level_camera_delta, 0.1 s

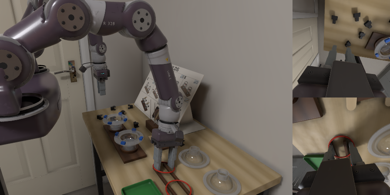R 58 463 580, -9 97 -21, 90 17 41, 45. L -234 351 1017, -1 100 0, 44 0 -90, 28. Base. Camera 483, 0 35 94, 100 1 0

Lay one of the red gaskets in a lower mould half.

R500497500500500500502 L500500500 B500500500
